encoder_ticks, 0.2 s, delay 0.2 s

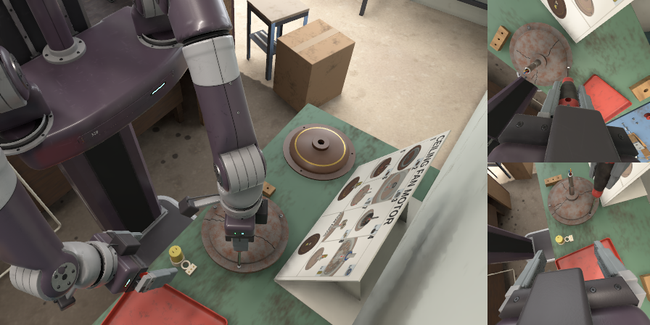R joints 22 14 59 88 51 45 -154, 369 -183 206, 4 58 -82, 100 -7 0, 94. L joints -29 42 25 71 0 41 66, 473 -44 206, 0 0 -100, 59 -81 0, 33. Torso joints 864. Base. Camera 676 -288 865, -38 47 -80, 78 63 0
2301,2205,2723,3045,2633,2554,298,94,1713,2531,2336,2858,2047,2512,2797,33,864,0,0,2048

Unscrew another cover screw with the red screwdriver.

2301,2205,2723,3045,2633,2554,298,94,1710,2537,2333,2850,2048,2518,2381,23,864,0,0,2048
